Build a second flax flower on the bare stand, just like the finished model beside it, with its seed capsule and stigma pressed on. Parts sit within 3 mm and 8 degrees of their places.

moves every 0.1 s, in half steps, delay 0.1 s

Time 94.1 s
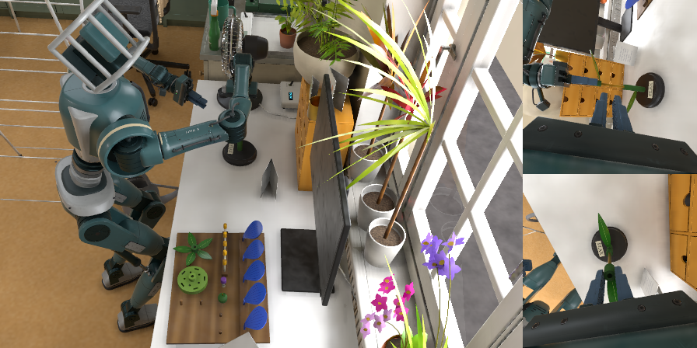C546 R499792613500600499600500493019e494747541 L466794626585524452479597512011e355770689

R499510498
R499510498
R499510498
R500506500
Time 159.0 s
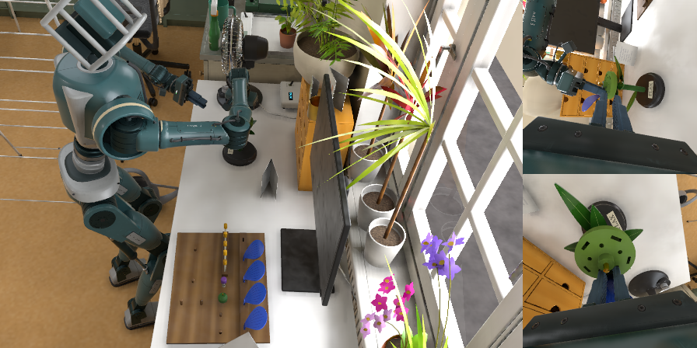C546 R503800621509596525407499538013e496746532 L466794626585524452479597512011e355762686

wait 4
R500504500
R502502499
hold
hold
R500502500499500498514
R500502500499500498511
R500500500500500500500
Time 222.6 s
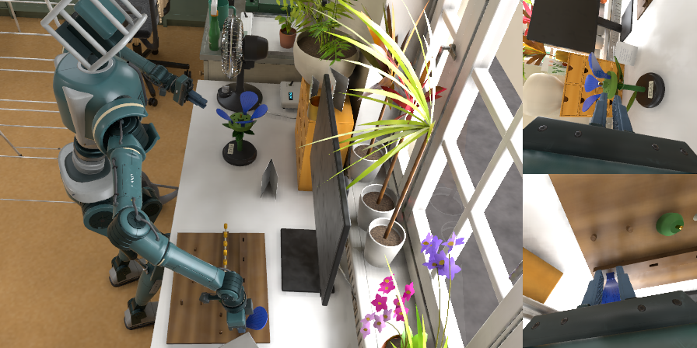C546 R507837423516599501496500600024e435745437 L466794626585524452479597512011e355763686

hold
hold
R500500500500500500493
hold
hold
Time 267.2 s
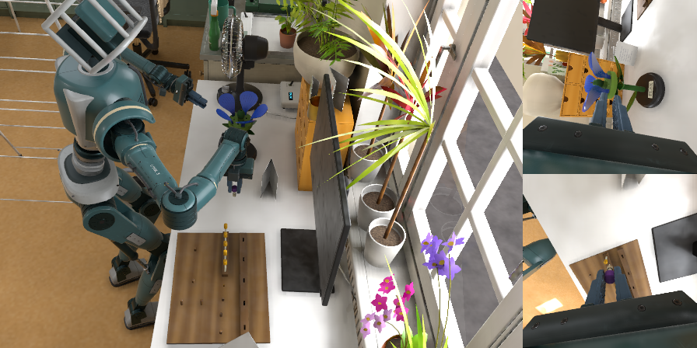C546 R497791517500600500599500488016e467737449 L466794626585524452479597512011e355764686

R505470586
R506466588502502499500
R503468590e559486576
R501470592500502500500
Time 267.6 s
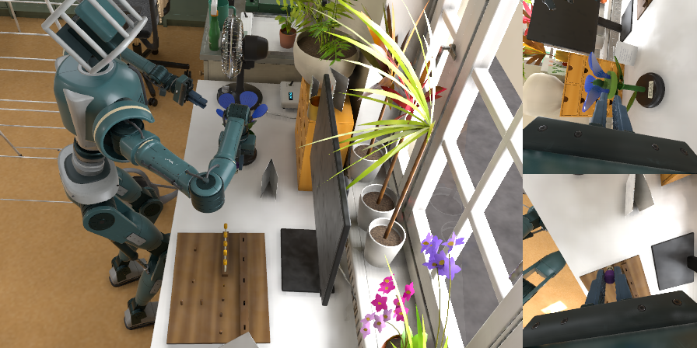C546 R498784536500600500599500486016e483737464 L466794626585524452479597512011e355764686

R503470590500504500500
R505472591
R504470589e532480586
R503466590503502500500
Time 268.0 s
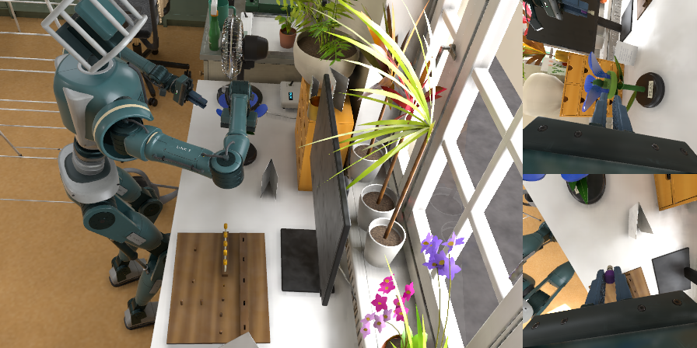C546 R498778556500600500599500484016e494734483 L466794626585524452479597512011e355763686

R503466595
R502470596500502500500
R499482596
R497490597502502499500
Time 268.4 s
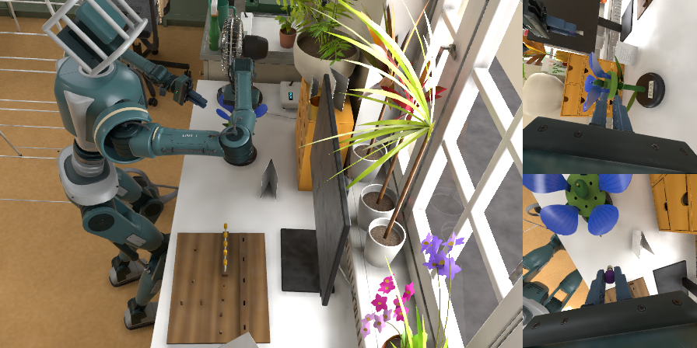C546 R499771577499600500599501483016e498729504 L466794626585524452479597512011e355764686

R499496596
R502500593
R504506592
R503512585
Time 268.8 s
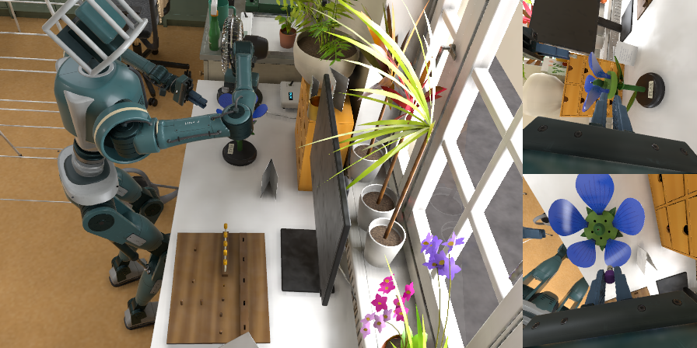C546 R499769598499600500598501482016e498727525 L466794626585524452479597512011e355764686

R502522566500500497500
R502532546
R502538526
R503538508
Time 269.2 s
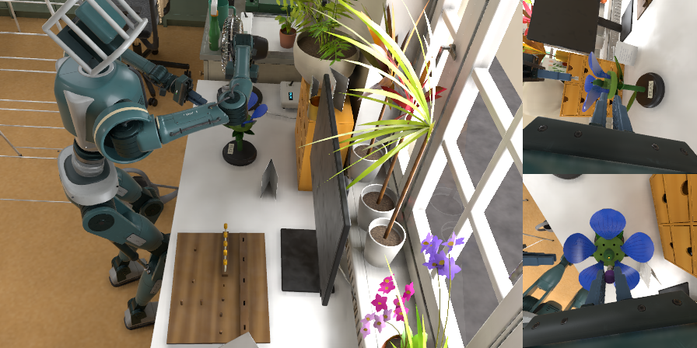C546 R499774613500600500598500482016e494729540 L466794626585524452479597512011e355764686

R503530500
R499520498
R500508500
R500502500
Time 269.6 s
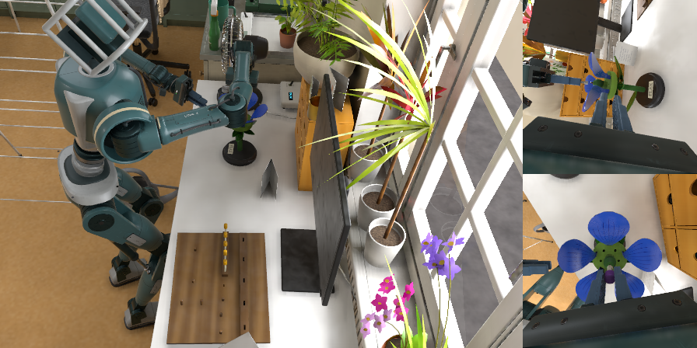C546 R499780614501600500598500482016e494732540 L466794626585524452479597512011e355764686

hold
hold
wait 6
R500504500
R499508498
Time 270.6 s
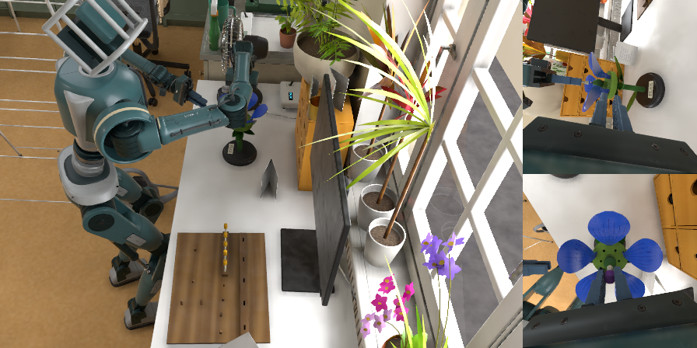C546 R499780614501600500598500482016e494732540 L466794626585524452479597512011e355764686

hold
R500504500
R500504500
R500504500
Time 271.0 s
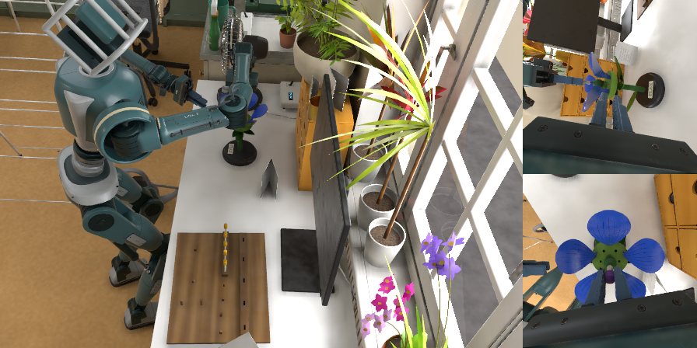C546 R499782614501600500598500482016e494733540 L466794626585524452479597512011e355764686

hold
R502502499
R500504500
R500504500
R500504500
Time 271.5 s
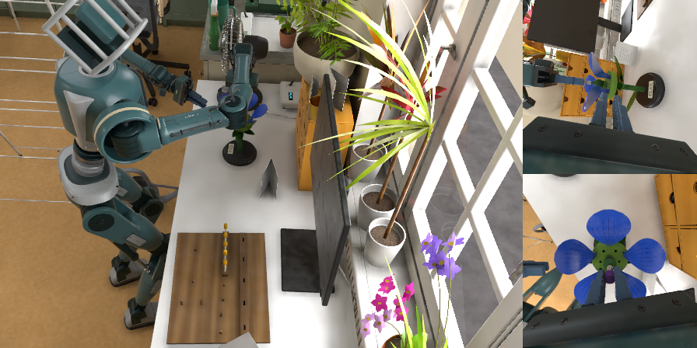C546 R499782614500600500598500482016e494733540 L466794626585524452479597512011e355764686

hold
R502504499
R502504499
R499506498
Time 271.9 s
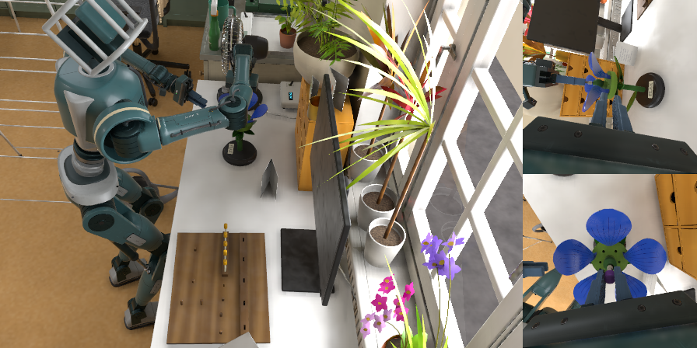C546 R499783614501600500598500482016e494733540 L466794626585524452479597512011e355764686

R499508498
R500508500
R500508500
R500500500
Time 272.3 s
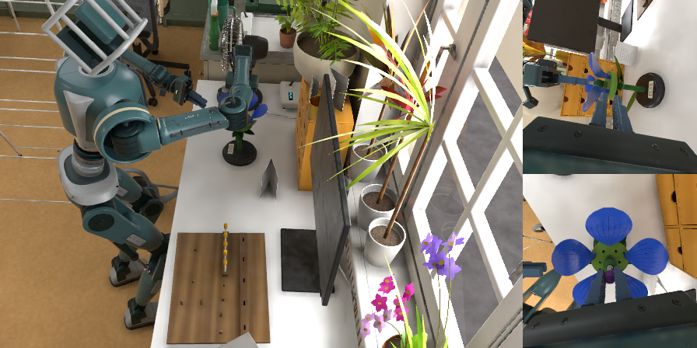C546 R499784614501600501598500482016e495734540 L466794626585524452479597512011e355764686

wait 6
R500500500
R500498500
hold
R501496502
hold
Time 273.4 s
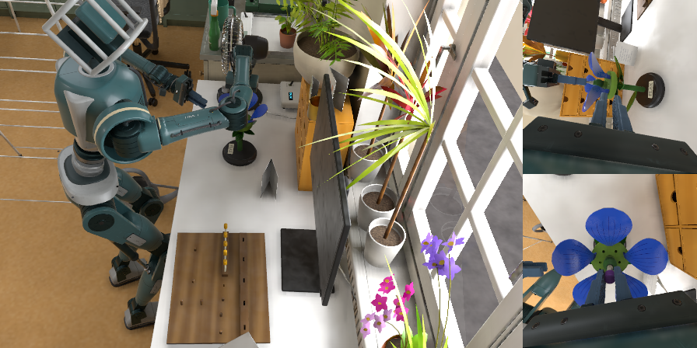C546 R499784614500600500598500482016e495734540 L466794626585524452479597512011e355764686

hold
hold
R500500500500500500500
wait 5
R500500500500500500515
R500500500500500500508
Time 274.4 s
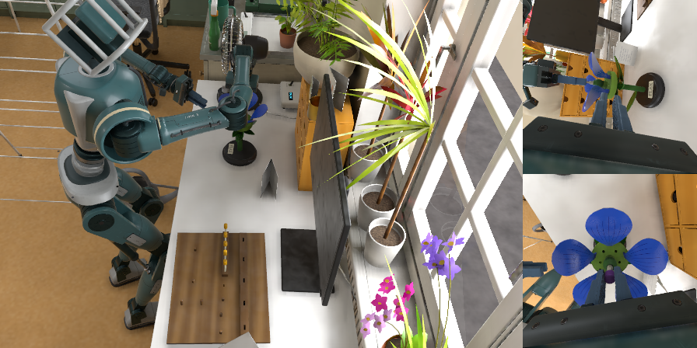C546 R499784614500600500598500482017e494734540 L466794626585524452479597512011e355764686

hold
hold
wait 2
R500494500
R500486500
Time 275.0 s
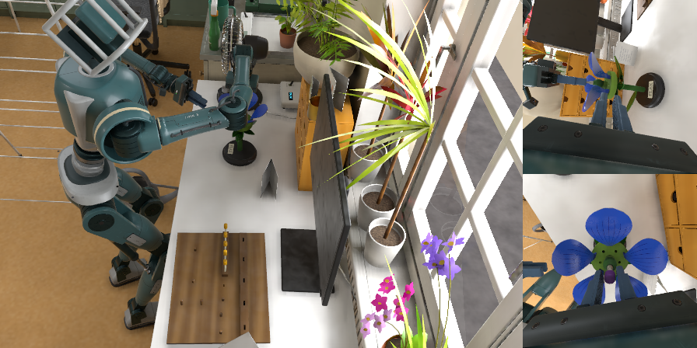C546 R499784614500600500598500482024e494734540 L466794626585524452479597512011e355764686

R498474501
R497466500
R499458488500498500500
R500456470500494500500
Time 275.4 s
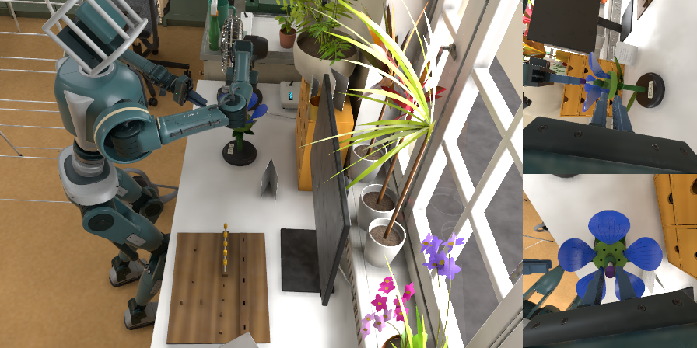C546 R499779614500600500598500482024e494731540 L466794626585524452479597512011e355764686

R498474444500488500500
R497492422500484500500
R496502411498484501500
R495504404498482501500
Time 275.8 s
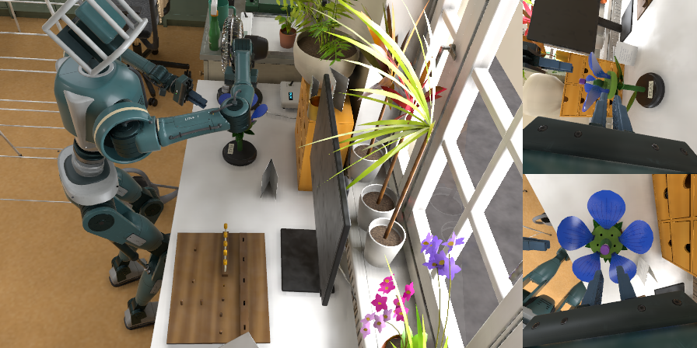C546 R499773605501600500599499488024e497729529 L466794626585524452479597512011e355764686

R495508404500480503500
R497514405500480503500
R497520405498482501500
R496524408500480500500
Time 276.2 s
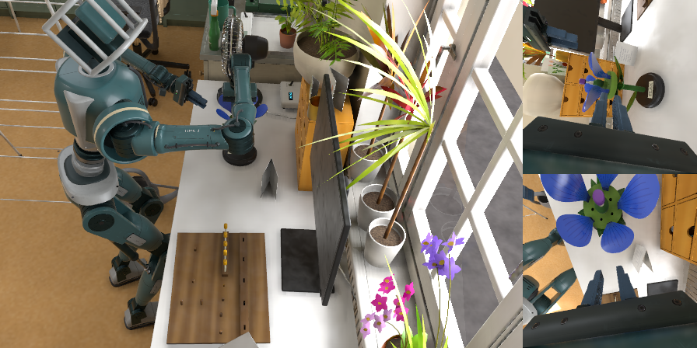C546 R498774582500600500600500504024e499731508 L466794626584524452479597512011e355764686

R494532412500480500500
R491538414498480501500
R491540414498478501500
R492540416500478500500
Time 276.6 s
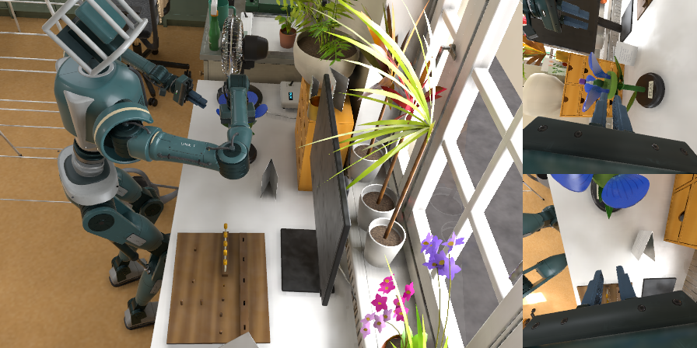C546 R496781562500600501598500519024e496736488 L466794626584524452479597512011e355764686

R489542416500480500500
R488542414498480501500
R488538414498480501500
R488534414500480500500
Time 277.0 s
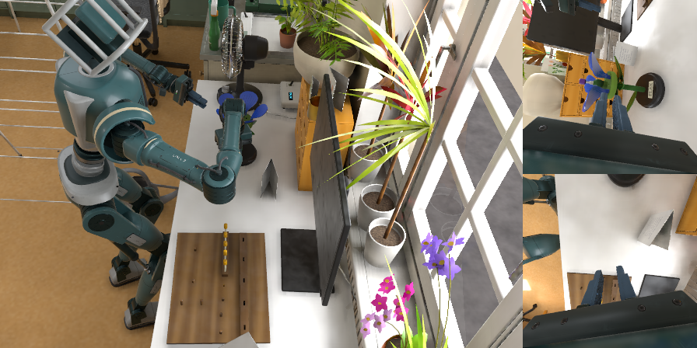C546 R494790543500600501594500535024e487740470 L466794626584524452479597512011e355764686

R488534414500480500500
R488536414498478501500
R491538417497478500500
R490542420500480500500
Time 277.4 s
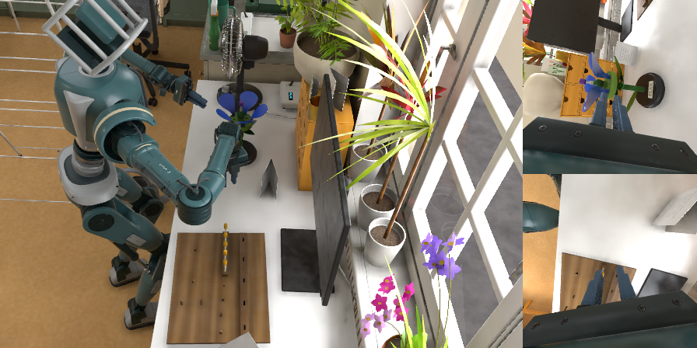C546 R492798524500600500587500549024e472740453 L466794626584524452479597512011e355764686

R493552430500484500500
R495560444500488500500
R496562468500494500500
R496562485
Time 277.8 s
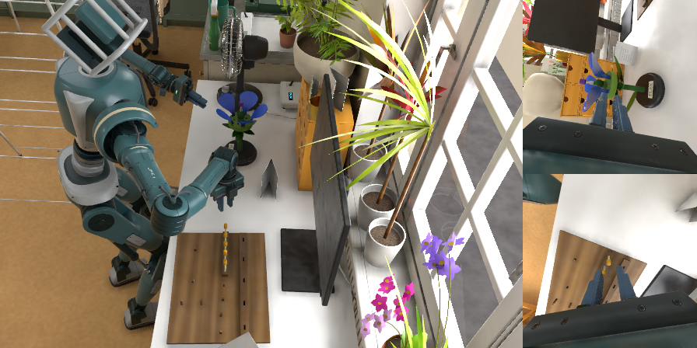C546 R490809509500600501580500560024e458739444 L466794626585524452479597512011e355764686

R499554496
R501542502
R501528502
R503516500500498500500
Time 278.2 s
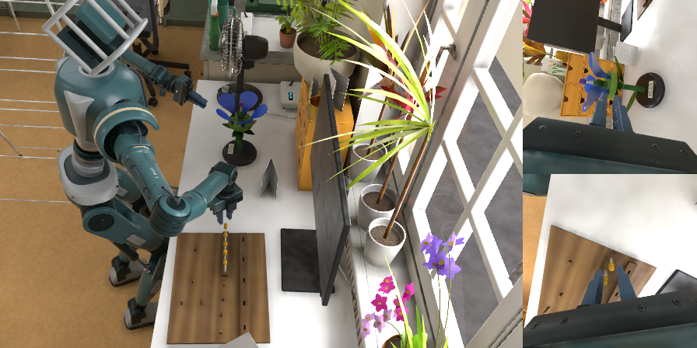C546 R490821507500600500580500561024e460740445 L466794626585524452479597512011e355764686

hold
hold
hold
hold
hold
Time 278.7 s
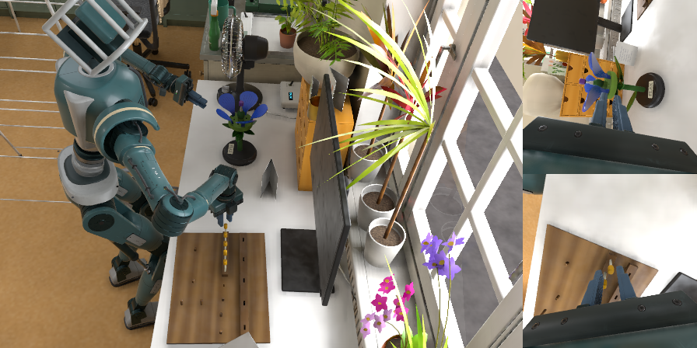C546 R490823507500600500579500561024e461741445 L466794626585524452479597512011e355764686

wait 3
R500504500
R501510502
R500516503
R498518501
R497520500
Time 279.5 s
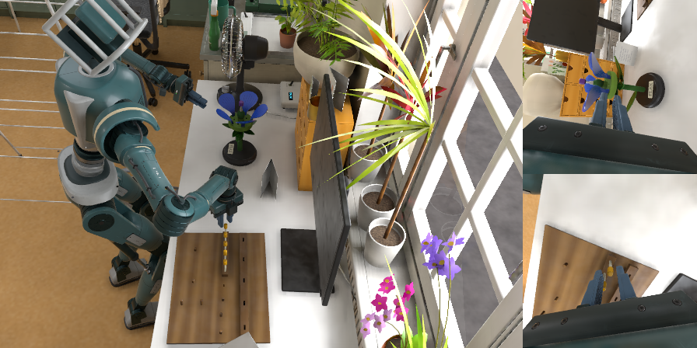C546 R490825507499600500579500561024e461741446 L466794626585524452479597512011e355764686

R500520500
R501514502
R501510502
hold
